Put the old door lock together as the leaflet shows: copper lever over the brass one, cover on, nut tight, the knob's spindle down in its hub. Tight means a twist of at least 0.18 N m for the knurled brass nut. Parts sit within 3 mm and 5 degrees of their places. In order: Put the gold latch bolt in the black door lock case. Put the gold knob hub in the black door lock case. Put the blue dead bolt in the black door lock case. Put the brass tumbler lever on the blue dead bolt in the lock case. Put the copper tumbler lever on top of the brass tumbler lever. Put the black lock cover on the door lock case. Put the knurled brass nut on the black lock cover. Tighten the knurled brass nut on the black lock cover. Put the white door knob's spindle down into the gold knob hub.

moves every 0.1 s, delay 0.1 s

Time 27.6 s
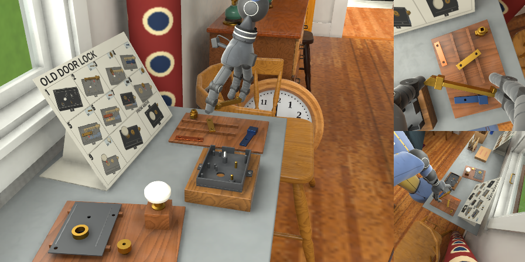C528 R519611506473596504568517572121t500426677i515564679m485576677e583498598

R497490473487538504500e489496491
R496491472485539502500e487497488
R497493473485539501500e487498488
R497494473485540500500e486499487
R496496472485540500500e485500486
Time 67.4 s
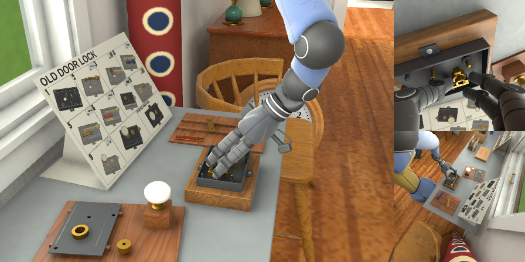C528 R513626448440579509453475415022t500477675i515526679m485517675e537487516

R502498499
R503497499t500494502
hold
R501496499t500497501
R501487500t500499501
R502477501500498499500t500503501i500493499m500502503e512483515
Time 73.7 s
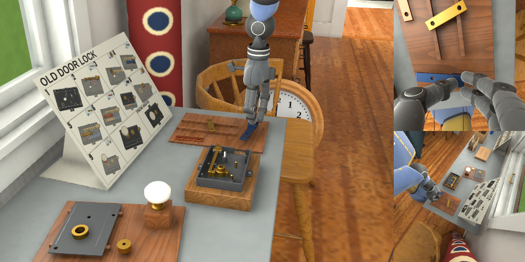C528 R541627514500600500543499590004t500486677i515512678m485512678e588506604

R501491499
hold
hold
R501497499
R500489497500500501500e504495501
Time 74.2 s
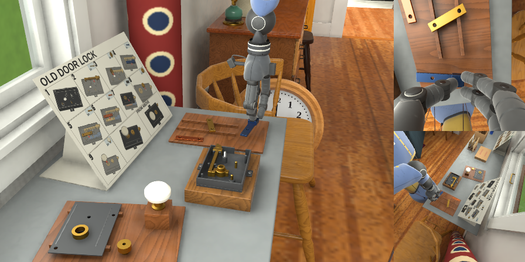C528 R542624514501600500543499590004t500486677i515512678m485512678e589504604

R499479493500499503500e505490499
R498470481502498513500e504485498
R495468469502496521500e498481490
R491472455501494517500e482476477
R486479446500493508500e468477465
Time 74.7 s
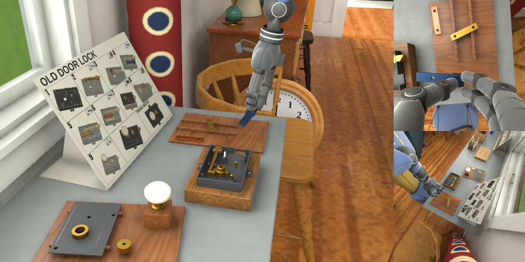C528 R539612504480598502539506592004t500486677i515512678m485512678e589497601

R483490442499493503500e461483459
R482497442499493501500e460489457
R484506446500493494500e459494455
R486514452501494487500e458502452
R490518466501496490500e468509467
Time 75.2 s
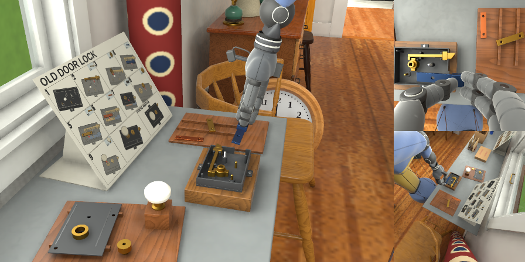C528 R530611475482598500527505596004t500486677i515512678m485512678e567486576

R495518482500498496500e482513485
R500510494e494510499
Re500505504
hold
hold
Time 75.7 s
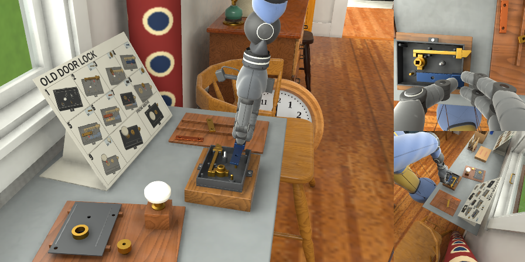C528 R528617468489599500524502597004t500486677i515512678m485512678e557489565

hold
hold
R500502499
R500505499500499500500
R501506499500500500500
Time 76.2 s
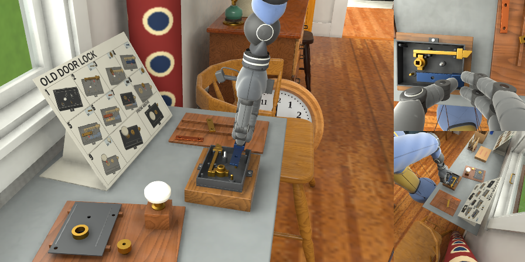C528 R527618468489599500524502597004t500486677i515512678m485512678e556489565

R502505498500502500500
R500503499499501495500
R498502500497500490500
R498500500
R499499500499500498500
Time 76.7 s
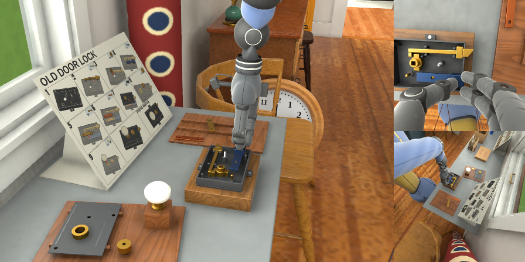C528 R527621468498600498526503597004t500486677i515512678m485512678e555493566

hold
hold
R501501499
R501503499
R501504499
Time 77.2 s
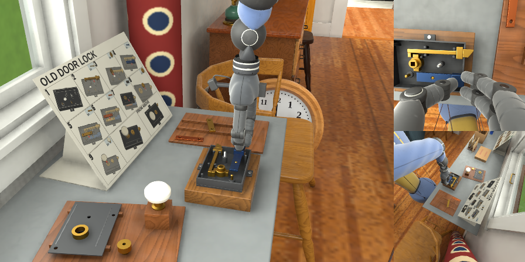C528 R527622468498600498525503597004t500486677i515512678m485512678e555494566

R501504499
R501503499
R501501499t500510496i500492497
R501502499t500507497i500495498m500495498
Rt500501499i500500499m500500499
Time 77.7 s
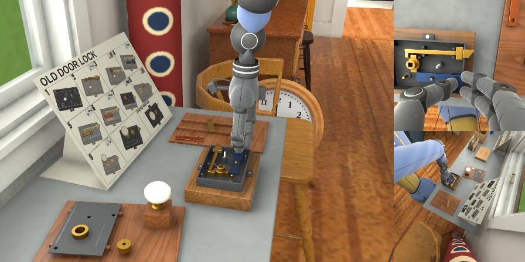C528 R527623468498600498525503597004t500486677i515512678m485512678e554495566

Rt500497500i500504500m500504500
R501501499500500500500
Rt500497500i500505501m500505501
R502498499i500504501m500504501
R502489499e504493501
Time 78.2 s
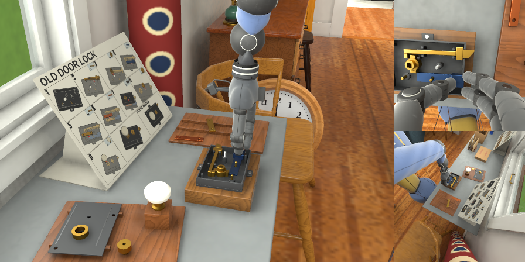C528 R527624468498600498525503597012t500482677i515516678m485516678e554495566

R501479501500501501500i500501500m500501500
R499473509499507506500t500503499i500497499m500497499
R497473520498515512500t500502500i500497500m500497500
R493477536497525516500t500503499i500497499m500498499
R489483548495533516500t500506498i500495498m500495498e540504547
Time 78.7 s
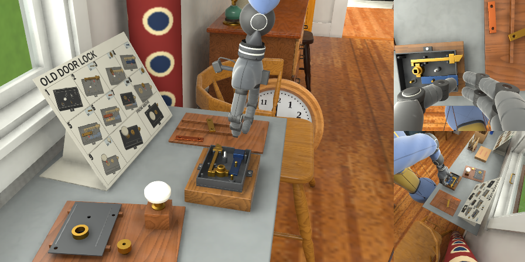C528 R525613474486599497540509591009t500484676i515515678m485515678e562490573

R486491555494538510500t500500501i500499500m500499500
R483497559493542503500t500498501i500501501m500501501
R482505560494542498500e529521536
R482511558495538493500e522519527
R484518551495532483500e507519513
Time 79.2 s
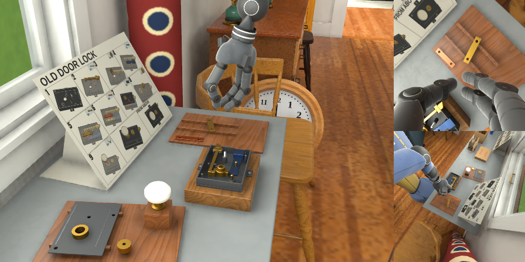C528 R516611505476597501589522541008t500484676i515514678m485514678e581497596

R486524543496526476500e492517501
R490526526498516483500e487514496
R496523512500506494500e493511499
R500512504e497507500
Re499505501
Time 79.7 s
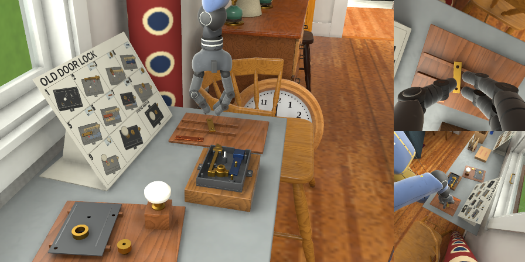C528 R511624522502600499600498509008t500484676i515514678m485515678e581504598

hold
R501499499500500500500
hold
R501500499
R500504498500500501500
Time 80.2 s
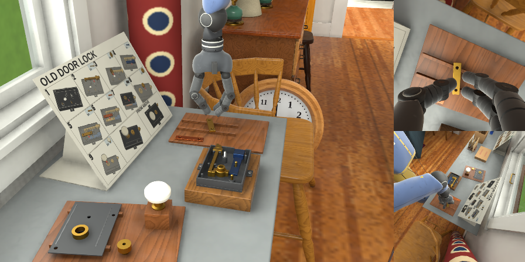C528 R511624522502600500600499509008t500484676i515514678m485515678e580505598

R500510497
R501513498500500501500
R501513499
R501510499
R501507499
